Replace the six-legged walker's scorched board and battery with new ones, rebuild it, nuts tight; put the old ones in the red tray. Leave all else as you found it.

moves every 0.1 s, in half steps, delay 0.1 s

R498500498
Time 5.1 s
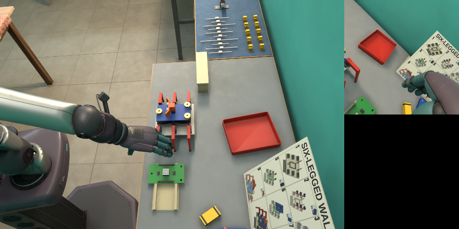C554 R464678348500600500599500514096t515488623i521606624m504606625r487607622l472604602e361582339

B501502500
B502508500
B505516500
B508525500
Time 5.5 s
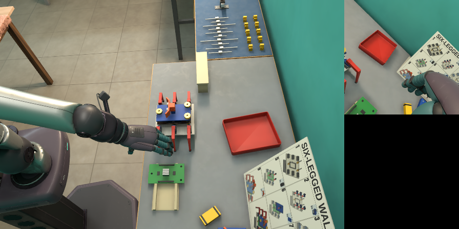C554 R464679349500600500599500514096t515488623i521606624m504606625r487607622l472604602e361582340

B510532500
B512539499
R500498502 B513545499
B515551499
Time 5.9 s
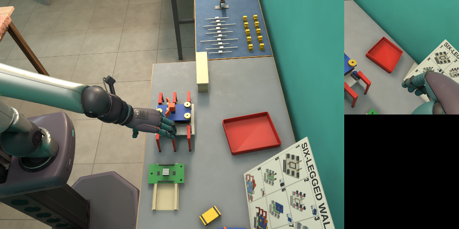C554 R466679363500600500599500514096t515488623i521606624m504606625r487607622l472604602e364582354

B517556500
B518560500
B519563499
B520565499
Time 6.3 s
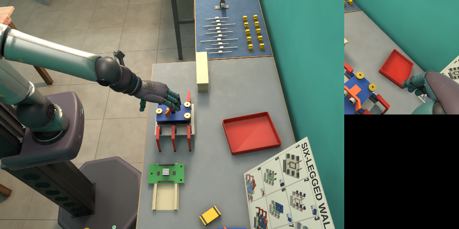C554 R471678392500600500599500514096t515488623i521606624m504606625r487607622l472604602e367582379

B520566499
B520566500
B520565500
B519563499
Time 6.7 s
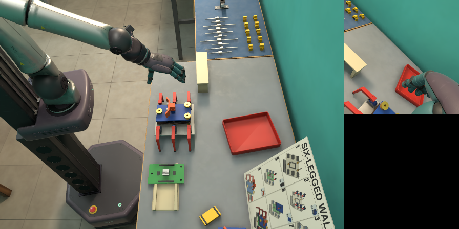C554 R476678422500600500599500514096t515488623i521606624m504606625r487607622l472604602e372582410

R498500498 B518561499
B517557499
B516552500
B515547500
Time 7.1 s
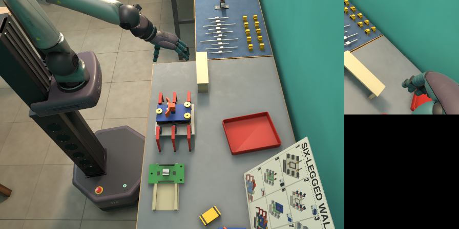C554 R479678446500600500599500514096t515488623i521606624m504606625r487607622l472604602e376582438

B513541499
B510534499
B508527500
B506519500
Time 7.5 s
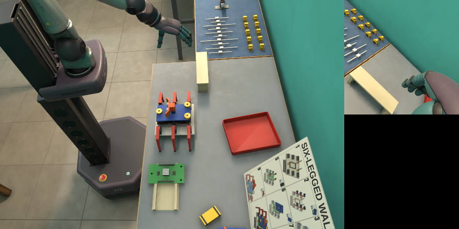C554 R483679465500600500599500513096t515488623i521606624m504606625r487607622l472604602e379582457

B503511500
hold
hold
hold
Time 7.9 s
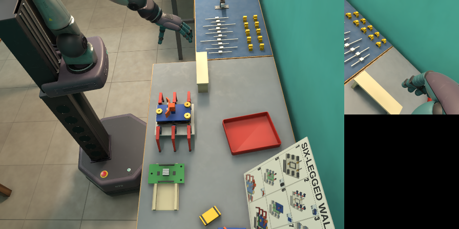C554 R483679471500600500599500513096t515488623i521606624m504606625r487607622l472604602e380582462

hold
hold
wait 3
Ri499500500m500490500r500497501
Ri497500500m500466493r500476499l501488505
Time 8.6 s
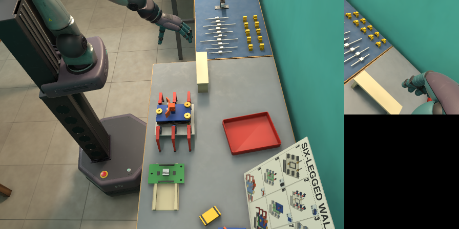C554 R483679471500600500599500513096t515488623i521606624m504606625r487607622l472604602e380582462

Ri495500500m501445471r501442481l505457504
Ri495500500m502450457r502440455l507437481
Rm502472461r502461450l505449456
Rm501492479l503477458
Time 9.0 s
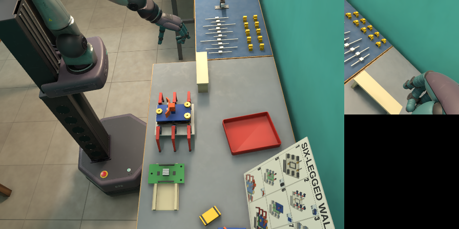C554 R483679471500600500599500513075t515488623i517605624m505552599r488551603l476561606e380582462

Rm501497492r501499488
Rm500500495l500502493
Rm500500496r501500498l500501496
Rr500500496l500500496
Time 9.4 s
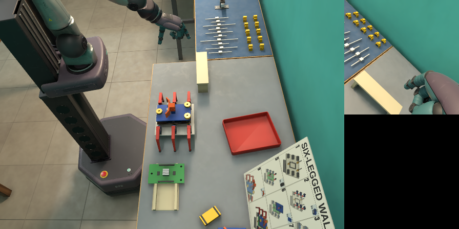C554 R483678471500600500599500513071t515488623i515605624m506543577r490540570l479539563e380582462

hold
hold
hold
R500498498502502500500
R499496496504504501500
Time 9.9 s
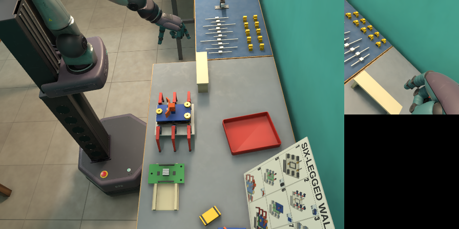C554 R483678471500600500599500513072t515488623i515605624m506543575r490540566l478539560e380582462

R501494494506508503500e501500492
R501494492509512505500
R503492490513518506500
R504492487515522508500e506502481
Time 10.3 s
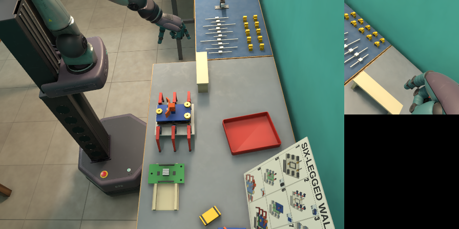C554 R483678470498600503600501509072t515488623i515605624m506543575r490540566l478539559e380582461

R506492483519526510500
R505494479520530514500
R507496473522534515500
R506500471523540519500
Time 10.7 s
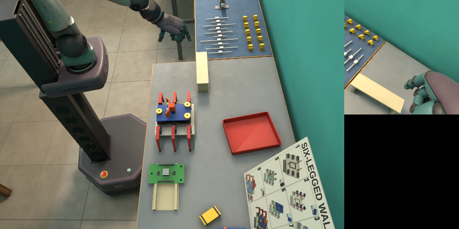C554 R484677468494599515600507494072t515488623i515605624m506543575r490540566l478539559e382583458

R508506467521544521500
R507512463519548524500e531504478
R509518459517550524500e536506481
R506524455516554526500e540506485
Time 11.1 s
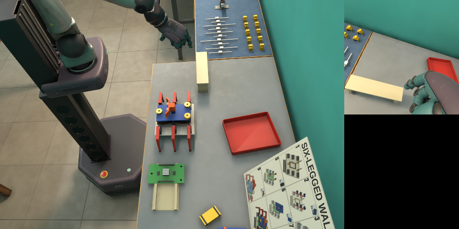C554 R486677463488594531593522471072t515488623i515605624m506543575r490540566l478539559e386584452

R505530449512556529500e547508486
R505534445506560529500e551508491
R505536443502562530500e556510497
R504538441496564529500e557512503
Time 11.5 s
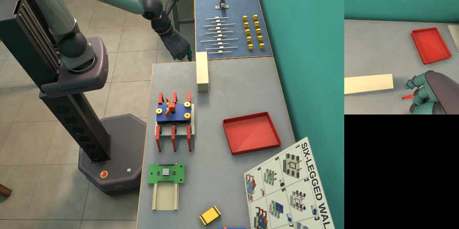C554 R487681456485589542577538448072t515488623i515605624m506543575r490540566l478539559e394585450

R502538439489564528500e560512508
R502536435485564524500e559514517
R500530436479562523500e557514523
R498524436474560519500e556514527
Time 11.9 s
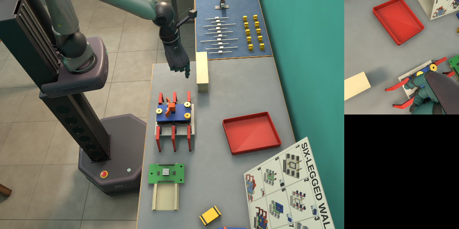C554 R488689444487588545539546420072t515488623i515605624m506543575r490540566l478539559e404587451

R498516438470558516500e553512531
R498508438467554510500e547512536
R498500442467550508500e543514539
R499492448466546504500e537514539
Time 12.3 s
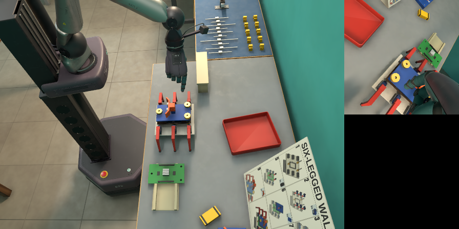C554 R488693432492594534502534406072t515488623i515605624m506543575r490540566l478539559e414589456

R500486454466540502500e533512538
R499482460468536500500e527510537
R499480464469530498500e523510533
R500480470473524497500e518508530
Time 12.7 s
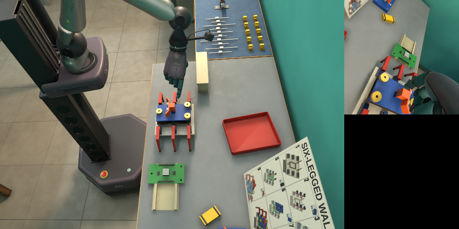C554 R488691423497599516477515404072t515488623i515605624m506543575r490540566l478539559e420591462

R501480478479518497500e515508524
R500484484484514498500
R499490490
R497496494496504499500
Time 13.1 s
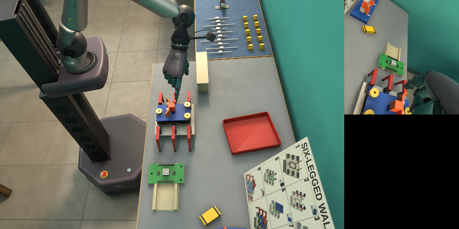C554 R489688418500600502464502407072t515488623i515605624m506543575r490540566l478539559e422593467

R498498498
hold
hold
hold
hold
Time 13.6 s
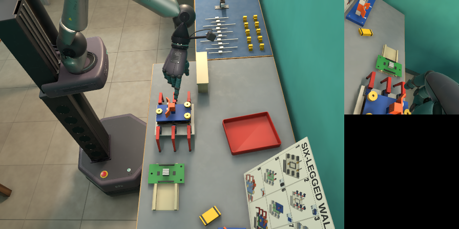C554 R489687417500600500463500407072t515488623i515605624m506543575r490540566l478539559e422593467

R498498498
R496498499
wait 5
R498508500t500502501i500496501
R498518500t500512502i500483502
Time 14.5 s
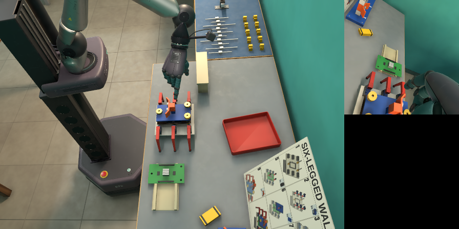C554 R489687417500600500463500407072t515488623i515605624m506543575r490540566l478539559e422593467

R498526498t500512501i500483501
R498526498t500513501i500487501
R498528498i500489500
R500528500i500488500
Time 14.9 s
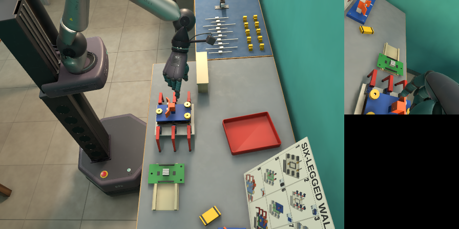C554 R489692417500600500463500407048t515502627i515587626m506543575r490540566l478539559e424594467

R500528500498500500500t500502498
R498526500t500507499i500494500
R498528500t500510500i500495500
R498528498t500511500i500495500
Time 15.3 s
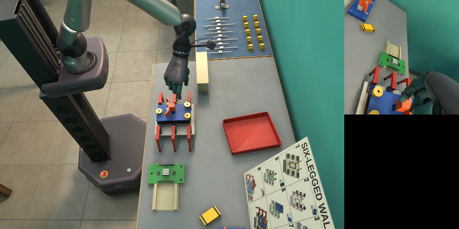C554 R489696417500600500463499407039t515506625i515576625m506543574r490540566l478539559e427595468

R498526498t500511500
R496524499t500501500i500499500
R498516500t500510498i501486497m500500499r500501498l500501499
R498508500t500504500i500499500m500501500r500501500l500501500
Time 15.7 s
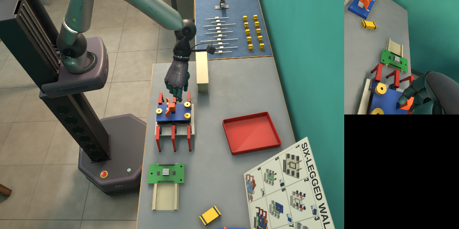C554 R489702417500600499463499407026t515517625i515572625m506543574r490540566l478539559e429597468

Rm500501500
Rm500500501r500500501
hold
R500500498
R505510495
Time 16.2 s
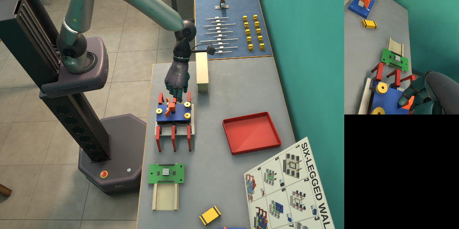C554 R489702417500600499463499407021t515522625i515571625m506544575r490540566l478540559e430597468

R513524492
R519540491
R519550491
R511548492
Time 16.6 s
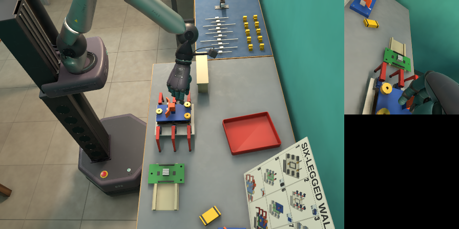C554 R491706416500600499463499407021t515522625i515571625m506544575r490540566l478540559e433600468

R503542496
R498526498
hold
hold
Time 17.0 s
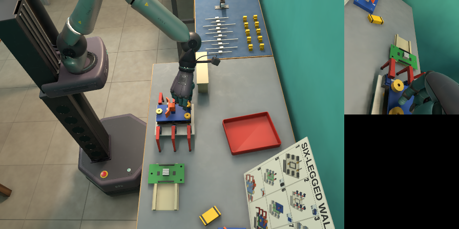C554 R493713415500600499463499407021t515522625i515571625m506544575r490540566l478540559e438604467

hold
R500498500502500500500t500495500i500506500
R500498502502500502500t500484500i500518500
R503500510503500506500t500478500i500522500
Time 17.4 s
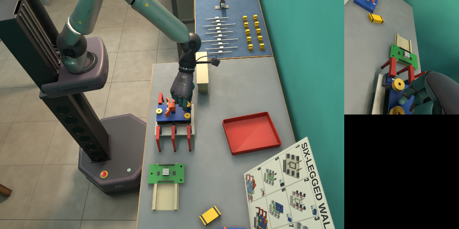C554 R492714416500600500463500407022t515521625i515572626m506544575r490540566l478540559e439604467

R504500518505500509500
R510500527506500511500
R516498532506500511500
R528500533503500510500
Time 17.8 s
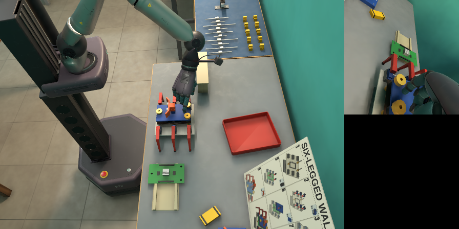C554 R494714419494600503463500407054t515499625i515594626m506544575r490540566l478540559e440605467

R538500531
R536500526
R527500523
R513500521
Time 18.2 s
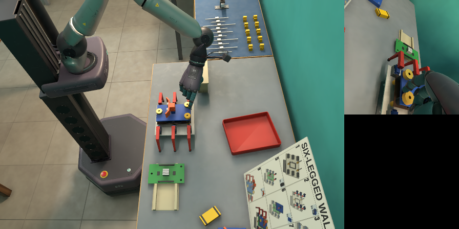C554 R500714424491599503463500407057t515499625i516598625m506544575r490540566l478540559e444609468

R505500520i499496501
R496498515i499497500
R485500512e494492497
R471500512i498498500e486486498
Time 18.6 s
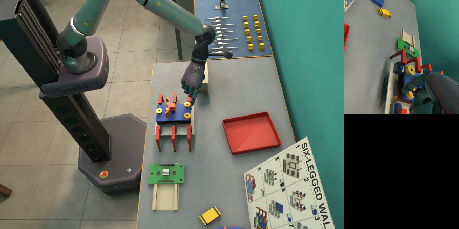C554 R501714427491600503463500407055t515499625i517595626m506544575r490540566l478540559e444610470

R459500513
R455502512i494498500
R458504501
R472500488i496506499
